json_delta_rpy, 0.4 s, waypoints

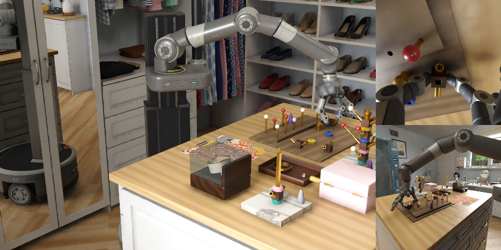R 404 671 42, 20 3 -98, -13 99 0, 23, tips 0 -24 176, 30 114 165, 0 22 178, -30 115 165. Base. Camera 2438 -375 823, -92 18 -34, 19 98 -2

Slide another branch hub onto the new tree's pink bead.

{"arm": {"position": {"x": -0.3, "y": -0.7, "z": 25.4}, "grip": 0.05, "thumb": {"thumb_x": 0.0, "thumb_y": 9.5, "thumb_z": -2.8}, "index": {"index_x": 0.0, "index_y": -11.0, "index_z": 8.1}, "middle": {"middle_x": 0.0, "middle_y": -13.9, "middle_z": -4.9}, "ring": {"ring_x": 0.0, "ring_y": -12.3, "ring_z": 8.2}}, "base": {"forward": 0.1, "left": 0.0, "turn_left": 0.0}}
